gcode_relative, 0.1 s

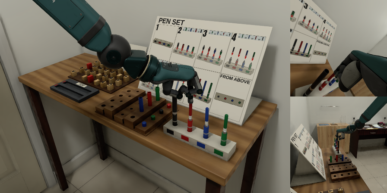R 672 -247 929, 34 -8 -94, 83 -46 33, 0, tips 21 44 80, 17 48 125, 6 43 75. Camera 322 -692 1257, 39 78 -48, 88 -48 -7

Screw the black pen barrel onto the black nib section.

G91 G1 X0.3 Y0.9 Z3.3 A0.2 B0.6 C0.1 S0.0
